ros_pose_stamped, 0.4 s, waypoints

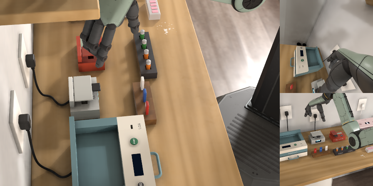R 645 -308 288, 0 0 -100, 100 0 0, 104, tips 19 -13 148, 24 125 149, 5 96 145, -16 104 146. Camera 1218 156 1022, -52 -35 -78, -60 80 4
pose: {position: {x: 0.6451, y: -0.3081, z: 0.2884}, orientation: {x: -0.707, y: -0.707, z: 0.000, w: 0.000}}
gripper: {position: 0.1041}
thumb: {thumb_x: 0.0194, thumb_y: -0.0129, thumb_z: 0.1475}
index: {index_x: 0.0243, index_y: 0.1250, index_z: 0.1489}
middle: {middle_x: 0.0055, middle_y: 0.0958, middle_z: 0.1449}
ring: {ring_x: -0.0165, ring_y: 0.1038, ring_z: 0.1457}

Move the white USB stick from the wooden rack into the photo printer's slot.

pose: {position: {x: 0.6452, y: -0.3079, z: 0.2884}, orientation: {x: -0.707, y: -0.707, z: 0.000, w: 0.000}}
gripper: {position: 0.0806}
thumb: {thumb_x: 0.0193, thumb_y: -0.0127, thumb_z: 0.1476}
index: {index_x: 0.0193, index_y: 0.1250, index_z: 0.1479}
middle: {middle_x: 0.0081, middle_y: 0.0526, middle_z: 0.0945}
ring: {ring_x: -0.0130, ring_y: 0.0486, ring_z: 0.0802}
